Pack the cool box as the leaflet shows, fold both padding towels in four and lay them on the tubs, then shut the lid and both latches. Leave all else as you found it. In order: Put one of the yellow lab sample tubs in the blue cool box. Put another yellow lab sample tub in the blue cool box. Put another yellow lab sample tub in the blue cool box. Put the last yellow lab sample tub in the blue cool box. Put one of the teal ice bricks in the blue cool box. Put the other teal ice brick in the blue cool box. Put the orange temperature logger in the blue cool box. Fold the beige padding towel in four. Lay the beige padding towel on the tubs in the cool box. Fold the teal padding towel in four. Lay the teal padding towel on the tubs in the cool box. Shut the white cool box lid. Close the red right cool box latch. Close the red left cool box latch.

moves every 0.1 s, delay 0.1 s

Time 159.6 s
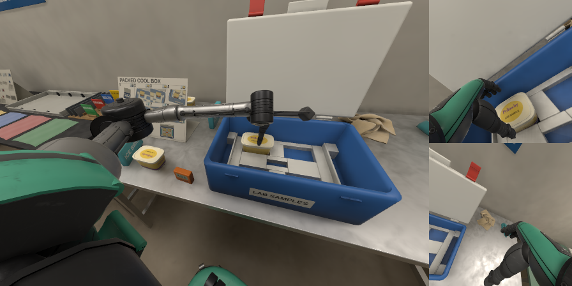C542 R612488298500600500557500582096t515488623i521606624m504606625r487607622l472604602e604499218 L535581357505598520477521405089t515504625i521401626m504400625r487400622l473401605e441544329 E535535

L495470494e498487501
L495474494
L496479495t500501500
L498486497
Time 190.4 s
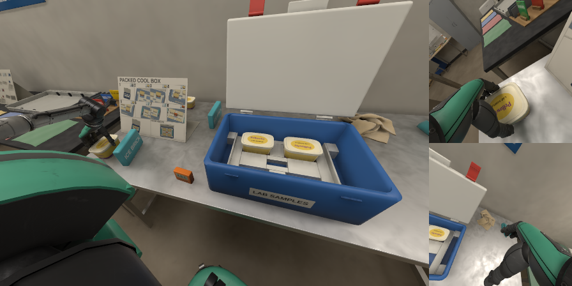C542 R612488298500600500557500582096t515488623i521606624m504606625r487607622l472604602e604499218 L361602377503600500599497484079t515497625i521400626m504406625r488406622l473406608e388530290 E535535

hold
L500491500
L501479501
L500463501i499513502
L501453500e497498494
L508449498500503500500e496498491
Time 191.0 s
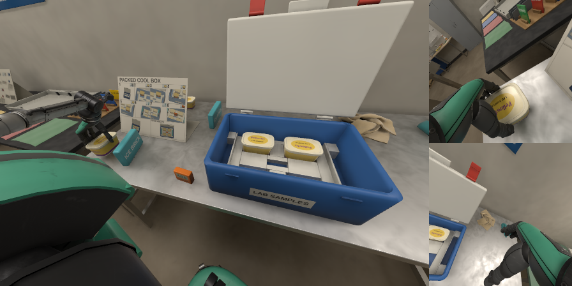C542 R612488298500600500557500582096t515488623i521606624m504606625r487607622l472604602e604499218 L361595377504600499599496484078t516496625i521401626m503406626r488406622l473406607e387529288 E535535

L517453497500507500500
L527460495499508500500
L536467495499508500500
L542473495500508499500t499473498i500511502r500505500l499500500
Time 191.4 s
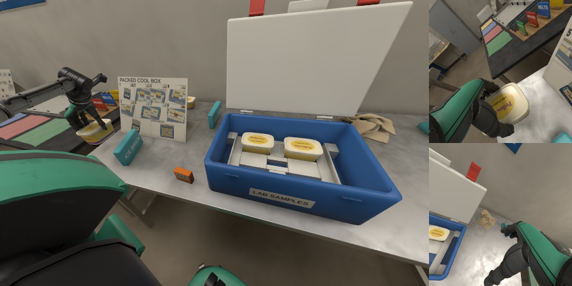C542 R612488298500600500557500582096t515488623i521606624m504606625r487607622l472604602e604499218 L367576376503600499597497477078t516496625i521401626m503406626r487406622l473406607e386528284 E535535

L545477495500509499500
L547482494500510500500
L547487493500512500500
L548490492500514499500
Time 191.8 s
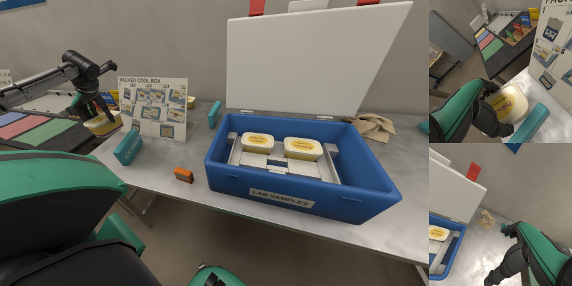C542 R612488298500600500557500582096t515488623i521606624m504606625r487607622l472604602e604499218 L385567374503600499593497465078t516496625i521401626m503406626r487406622l473407608e385527283 E535535

L550491491499517499500e500504501
L551493491499518499500t498473498m501507500l501499500
L550496490500517500500
L549497488500517500500
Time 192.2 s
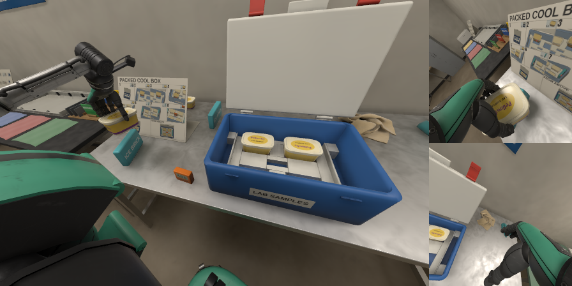C542 R612488298500600500557500582096t515488623i521606624m504606625r487607622l472604602e604499218 L405564370503600498583496445078t516496625i521401626m503406626r487406622l473407608e385527282 E535535

L549496487500517499500
L549496488499517499500
L549496490499516499500
L549496489500516500500
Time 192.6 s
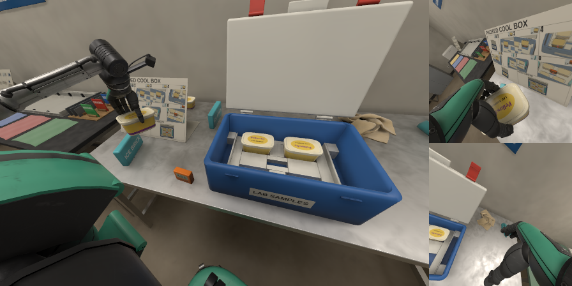C542 R612488298500600500557500582096t515488623i521606624m504606625r487607622l472604602e604499218 L425563366502600497568497427077t515496625i521401626m504406626r487405621l473405607e385528284 E535535

L549495488500516500500
L549496486500516500500
L549497486500516499500
L549496486500517499500
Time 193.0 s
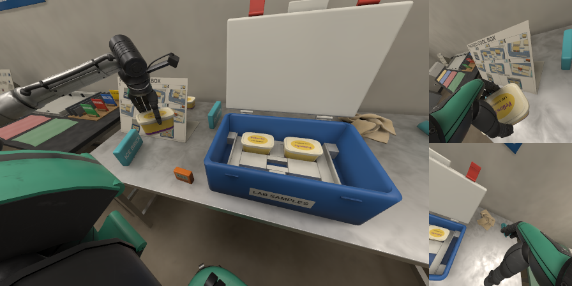C542 R612488298500600500557500582096t515488623i521606624m504606625r487607622l472604602e604499218 L445561361501600497549497413077t515496625i521401626m504406626r487405621l473405607e388529291 E535535

L549495486499517500500
L549497486499516500500
L548499486500515499500
L547499484500513499500
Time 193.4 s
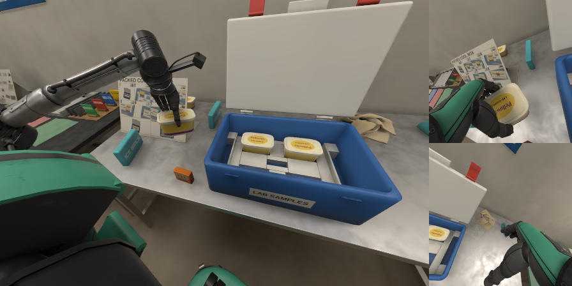C542 R612488298500600500557500582096t515488623i521606624m504606625r487607622l472604602e604499218 L465561355500600496528496404077t515496625i521401626m504406626r487405621l473405607e395531301 E535535

L546498482500512500500
L546499481500511500500e529505528
L546499480500511500500
L546500479500511500500
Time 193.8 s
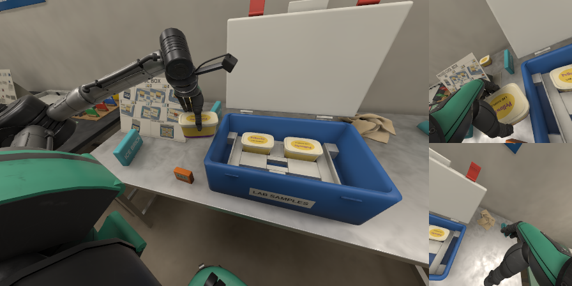C542 R612488298500600500557500582096t515488623i521606624m504606625r487607622l472604602e604499218 L485561348500600496510496401077t515496625i521401626m504406626r487405621l473405607e405534313 E535535

L547503478500510499500
L547503479500511499500
L547503479500512500500
L546504478500513500500t500474498i500510502l499501501
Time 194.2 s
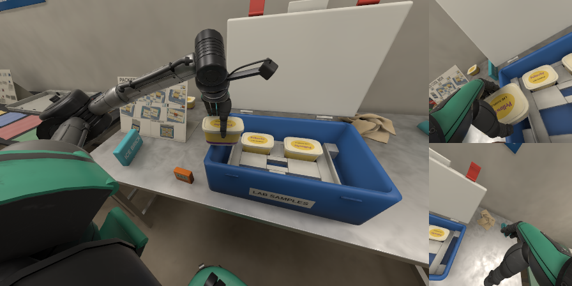C542 R612488298500600500557500582096t515488623i521606624m504606625r487607622l472604602e604499218 L504562340499600496495496400077t515496625i521401626m504406626r487405621l473405607e421537323 E535535

L543507477500514499500e536503511
L535515478500512499500e526505507
L526524481500509499500l500502501e519509504
L517537485500505500500e511515502
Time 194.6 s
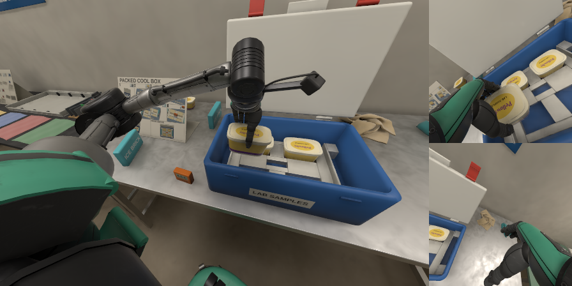C542 R612488298500600500557500582096t515488623i521606624m504606625r487607622l472604602e604499218 L521566331499600496476496403078t515496625i521401626m504406626r487405621l473406608e436539328 E535535

L510543490e506519499
L504538494e500515498
L501528497
L500513498
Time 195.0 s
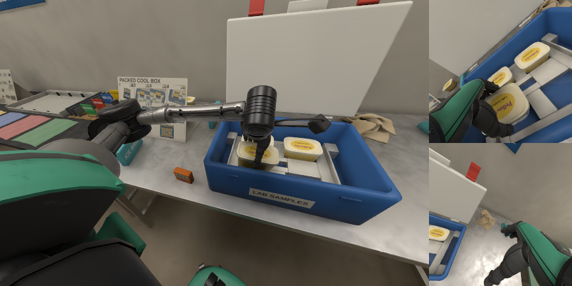C542 R612488298500600500557500582096t515488623i521606624m504606625r487607622l472604602e604499218 L527582326498600496472496404078t515496625i521401626m504406626r487405621l473406608e439546328 E535535

L500503499
hold
hold
L498500499500500499500
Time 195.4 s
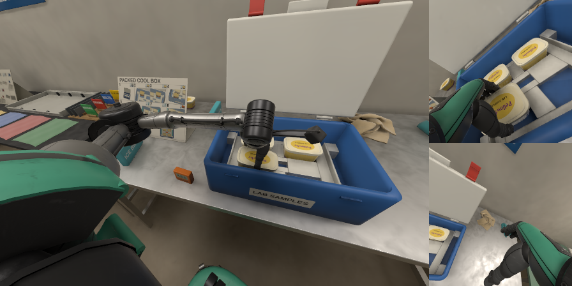C542 R612488298500600500557500582096t515488623i521606624m504606625r487607622l472604602e604499218 L527586326499600496472496404078t515496625i521401626m504406626r487405621l473406608e439547328 E535535

L497502498499500498500
L496505498499499497500
L496506497499499496500
L497506497499499496500
